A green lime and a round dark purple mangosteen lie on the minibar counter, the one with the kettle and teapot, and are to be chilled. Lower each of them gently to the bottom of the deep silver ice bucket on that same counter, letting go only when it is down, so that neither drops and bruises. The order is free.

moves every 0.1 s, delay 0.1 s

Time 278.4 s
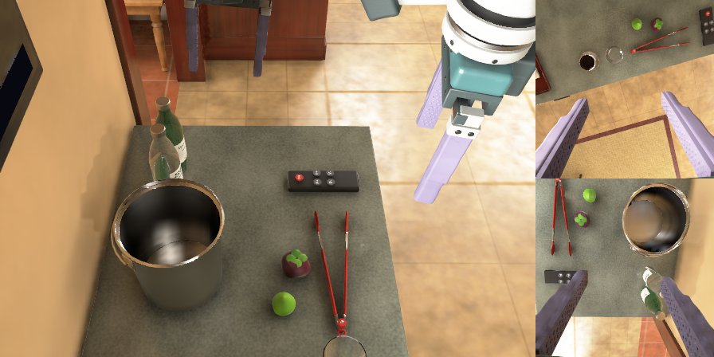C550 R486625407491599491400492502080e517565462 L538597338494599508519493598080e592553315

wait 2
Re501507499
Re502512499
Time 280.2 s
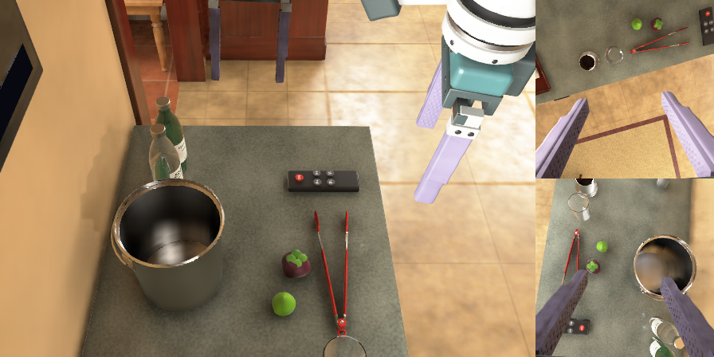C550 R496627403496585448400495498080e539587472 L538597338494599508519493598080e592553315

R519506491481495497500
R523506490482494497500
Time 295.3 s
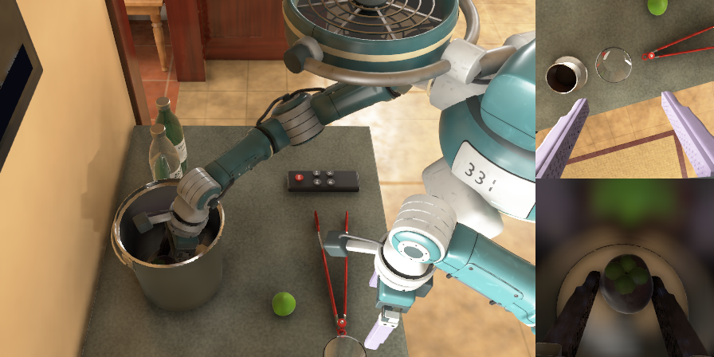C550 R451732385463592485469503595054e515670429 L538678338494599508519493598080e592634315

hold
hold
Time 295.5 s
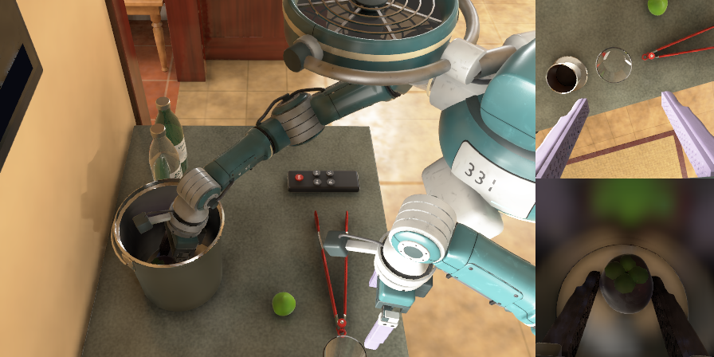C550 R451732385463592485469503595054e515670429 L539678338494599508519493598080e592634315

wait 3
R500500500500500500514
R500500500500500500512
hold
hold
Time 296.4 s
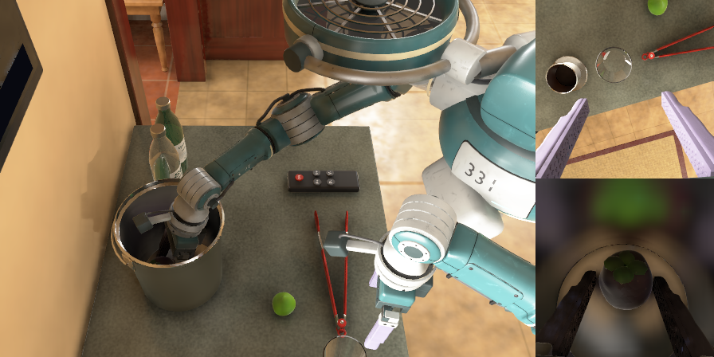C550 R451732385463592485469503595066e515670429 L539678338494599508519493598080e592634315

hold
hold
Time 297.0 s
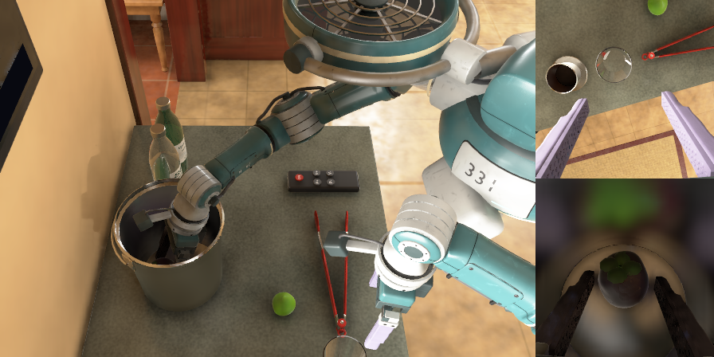C550 R451729385463592485469503595066e515669431 L539678338494599508519493598080e592634315

R503463501501500502500
R504460501500499503500
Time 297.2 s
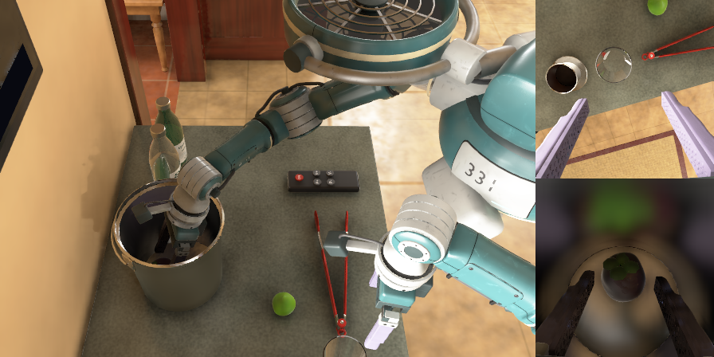C550 R452721385462591486469502595066e514667434 L538678338494599508519493598080e592634315

R504457501499499504500
R505455502499499505500
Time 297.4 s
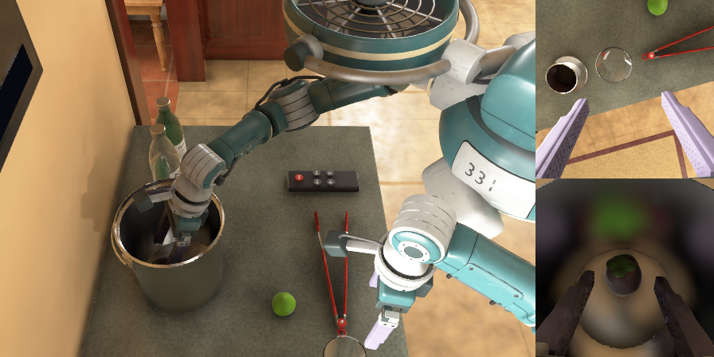C550 R453713385460590485468501595066e513665437 L538678338494599508519493598080e592634315

R507453503498500507500
R509451503497499508514
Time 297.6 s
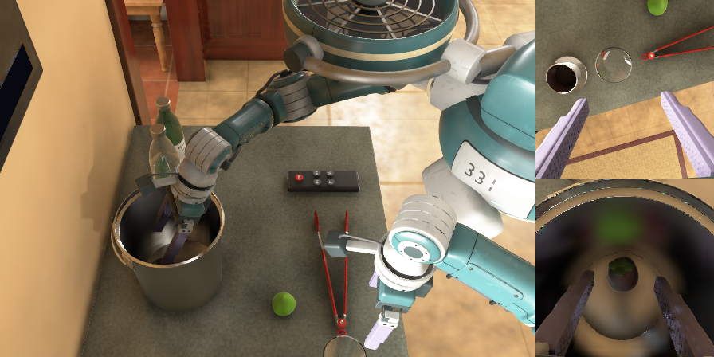C550 R454703386456588484468501595066e512662440 L539678338494599508519493598080e592634315

R514453502496496507500
R519456500496492506500
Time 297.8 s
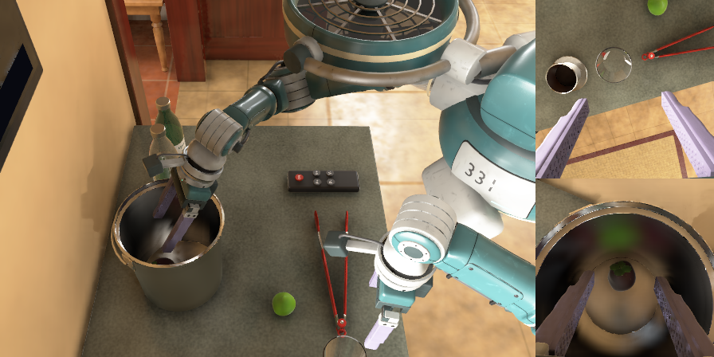C550 R456693387451585482467501594066e512659444 L539678338494599508519493598080e592634315

R524470498495487505500
R528483494494483503500e508493527
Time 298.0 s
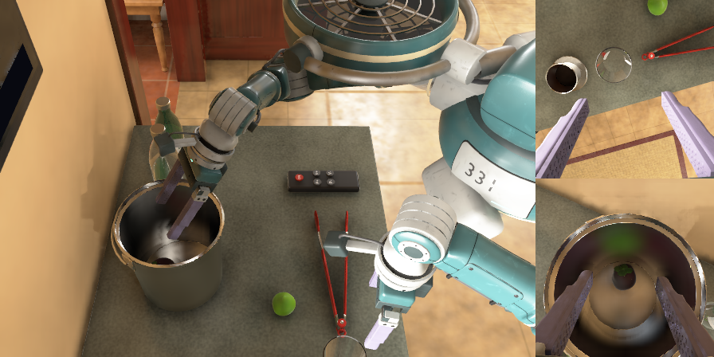C550 R461684386448582476460502592078e513657449 L538678338494599508519493598080e592634315

R530492492494482502500
R529494491494481502500
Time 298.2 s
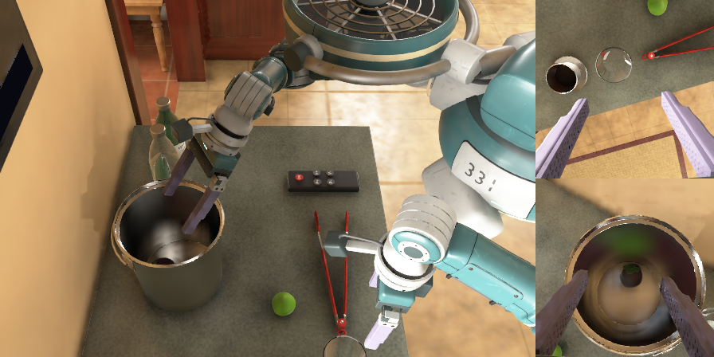C550 R467682385450580466449505586080e515656455 L539678338494599508519493598080e592634315

R530495491494480502500
R530496491494480502500e513491523
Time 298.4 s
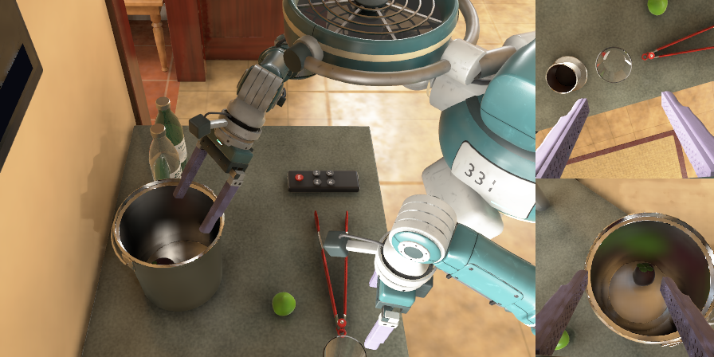C550 R474680383455577454435508576080e517652461 L538678338494599508519493598080e592634315

R531497491494481502500e514504516
R531498492495481502500e514516510
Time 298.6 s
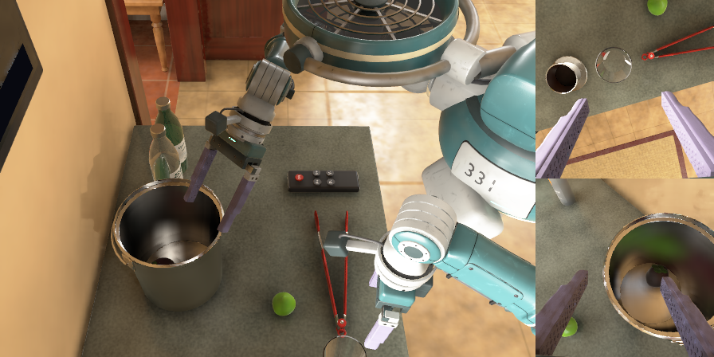C550 R479680382459575447428509568080e520653464 L538678338494599508519493598080e592634315

R530498493495481502500
R529500494496480501500
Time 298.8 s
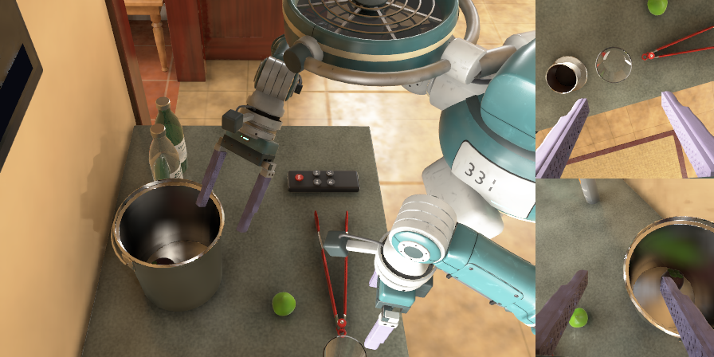C550 R485679380466572440419510558080e523657466 L539678338494599508518493598080e592634315

R529503494496480501500
R529506494496481502500
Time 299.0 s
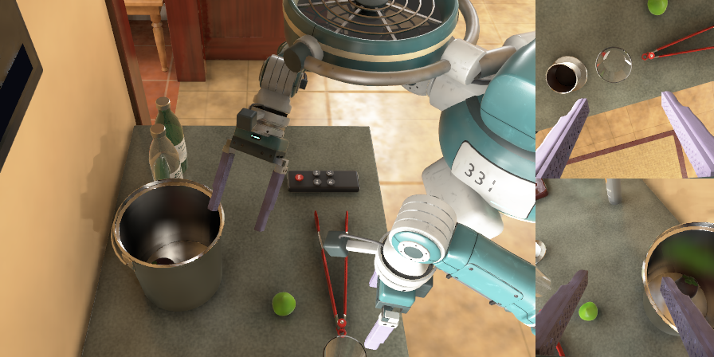C550 R491679379474570433412510545080e526661466 L539678338494599508519493598080e592634315

R529510495496481503500
R527515495496481503500
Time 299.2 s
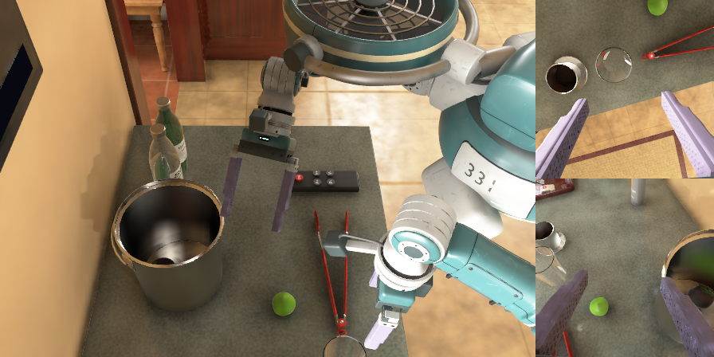C550 R497681378482567428406510533080e529665467 L539678338494599508519493598080e592634315

R525523495496480503500
R522532496496481503500
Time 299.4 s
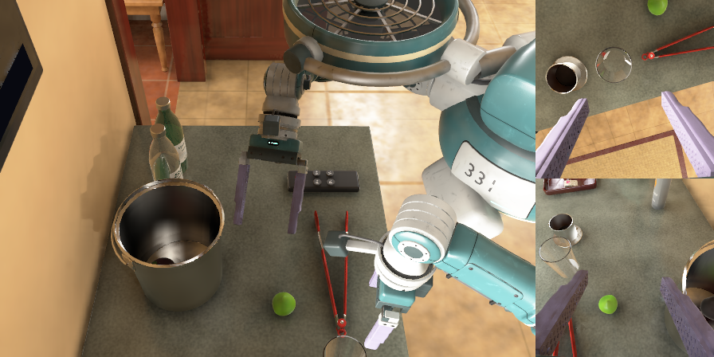C550 R503684377491565424402508519080e533668467 L538678338494599508519493598080e592634315

R515542496496482504500
R510549495496483505500
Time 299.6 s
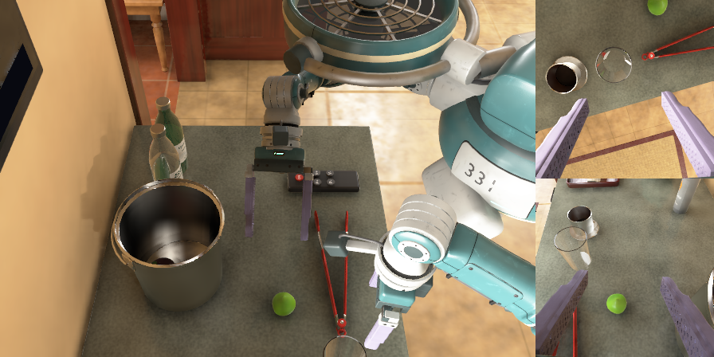C550 R508694375501562421400506503080e536672467 L539678338494599508519493598080e592634315

R504549495497487504500
R501542496497491503500
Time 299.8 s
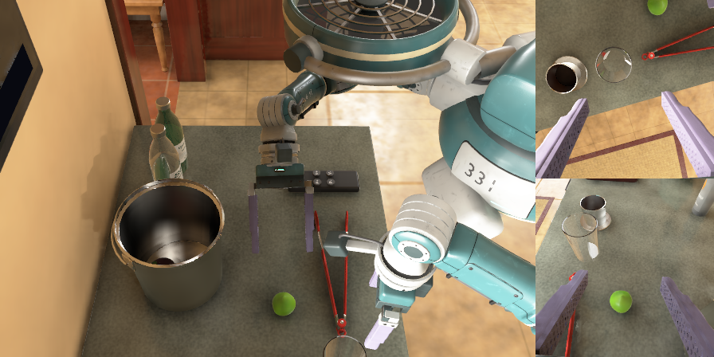C550 R509702374507560420400503494080e538675465 L539678338494599508519493598080e592634315

R499531498499495503500
R499522499500497502500
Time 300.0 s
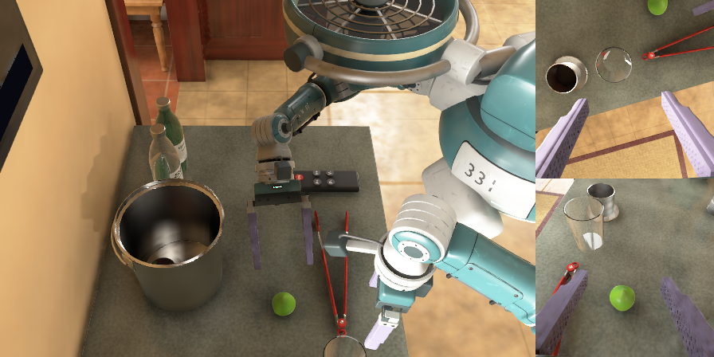C550 R509710374510558419401502489080e539678463 L539678338494599508519493598080e592634315

R499511500
hold
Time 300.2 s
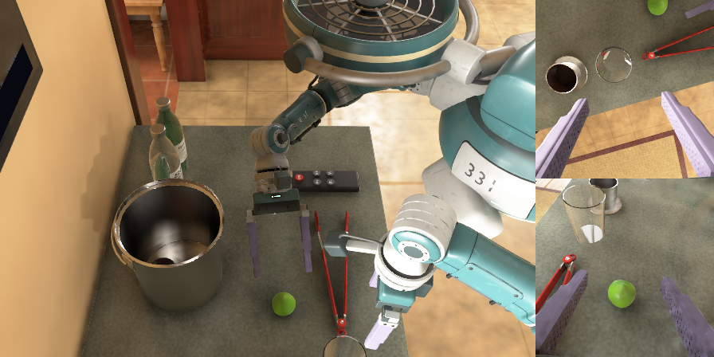C550 R509714374511559420401500487080e540678463 L539678338494599508519493598080e592634315

hold
R500500500
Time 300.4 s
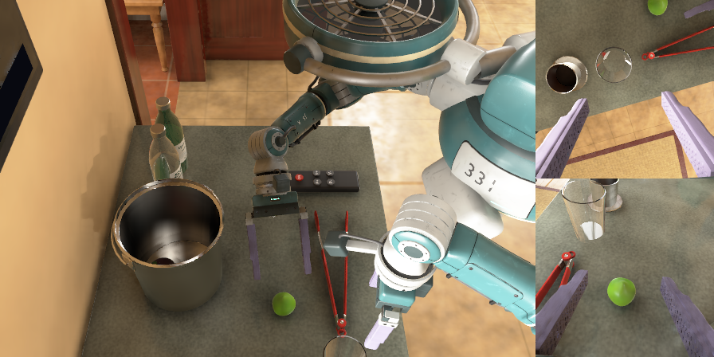C550 R508714374511559420401500487080e540678463 L539678338494599508519493598080e592634315

R500501500500500500494
R501505499
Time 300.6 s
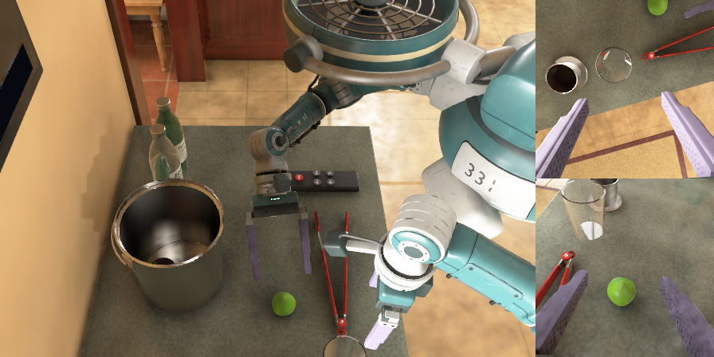C550 R508714374511559420401500487080e540679463 L539678338494599508519493598080e592634315

R501509497
R501515494
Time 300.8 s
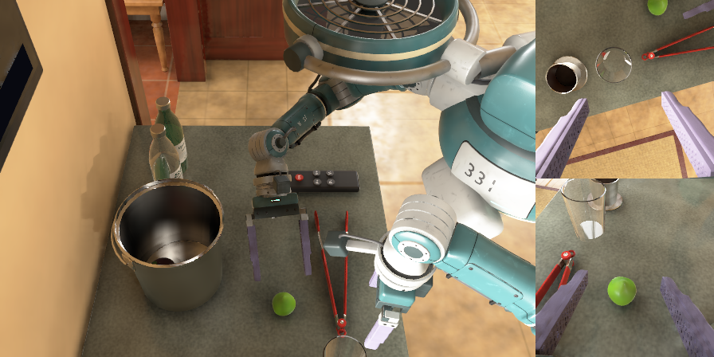C550 R509717373511559420401500487074e540679462 L539678338494599508519493598080e592634315

R502521493500500500494
R503525492
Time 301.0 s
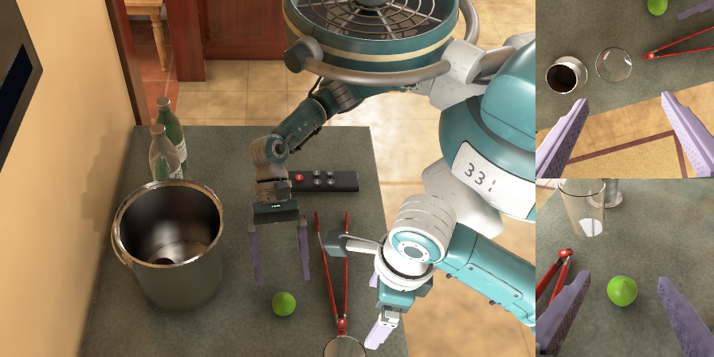C550 R509722371511558420401501487068e540681460 L539678338494599508518493598080e592634315

R502525492500500501496
R501524492
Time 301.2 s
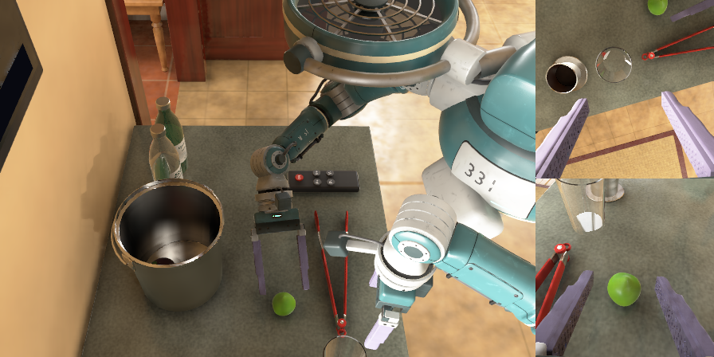C550 R510726370511558420401500487064e541683458 L539678338494599508519493598080e592634315

R501521493501500500494
R501517495
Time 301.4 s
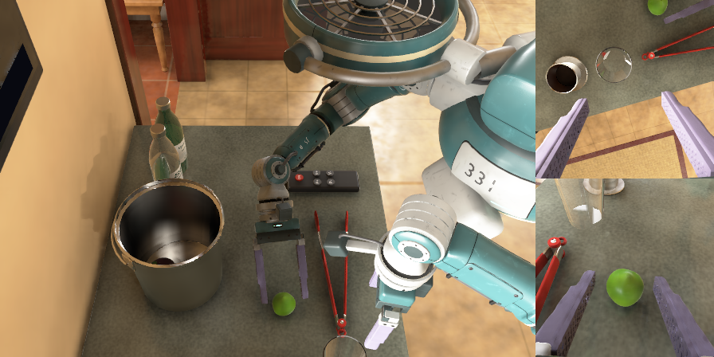C550 R510730368511559420401500486058e542685455 L539678338494599508519493598080e592634315

R500511497500500500494
R500505499
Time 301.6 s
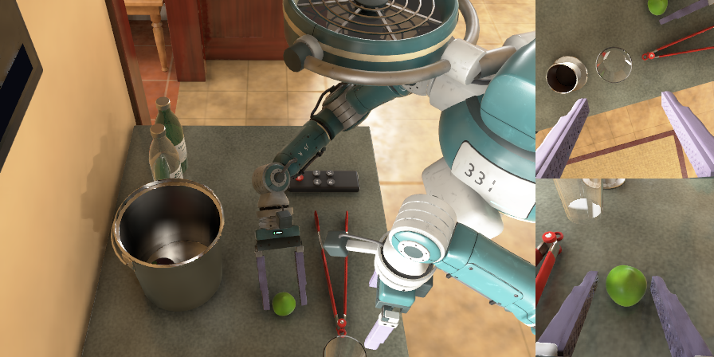C550 R510733367511559420401500486052e542686454 L539678338494599508519493598080e592634315

R500502499500500500494
hold
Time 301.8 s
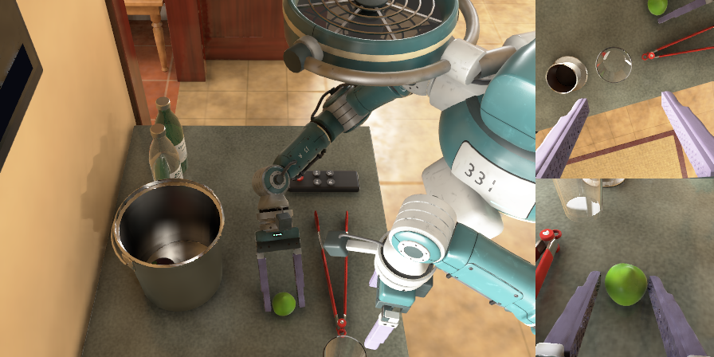C550 R510733367511559420401500486046e542686454 L539678338494599508519493598080e592634315

R500500500500500500494
hold
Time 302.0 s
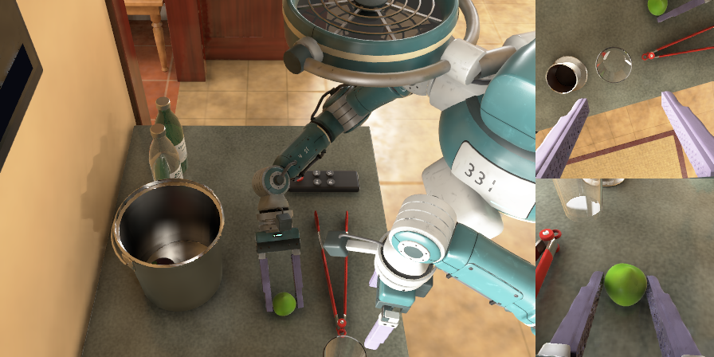C550 R510733367511559420401500486042e542686453 L539678338494599508519493598080e592634315

R500500500500500500494
R500500500
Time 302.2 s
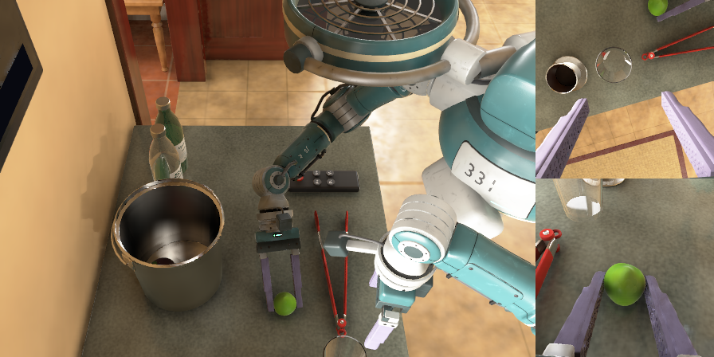C550 R510733367511559420401500486041e542686453 L539678338494599508519493598080e592634315

R500500500500500500494
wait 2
R500493500
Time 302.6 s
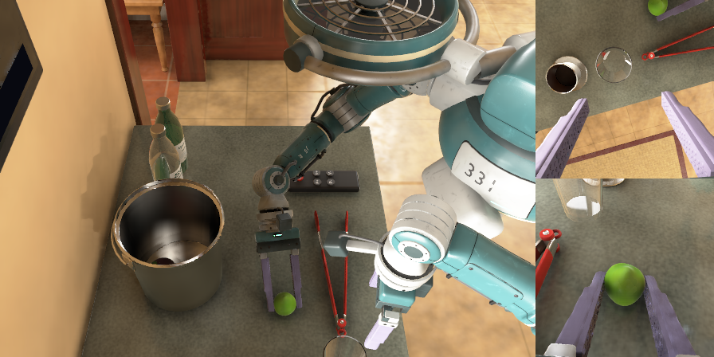C550 R510733367511559420401500486040e542686453 L539678338494599508519493598080e592634315

R500485500
R500475500
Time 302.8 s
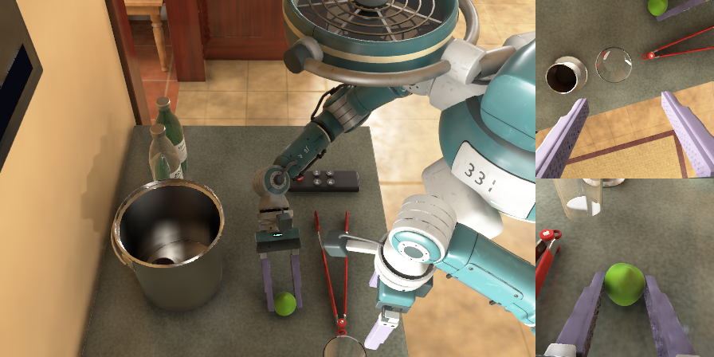C550 R510731367511559420401500486040e541685455 L539678338494599508519493598080e592634315

R500470500
R500472500
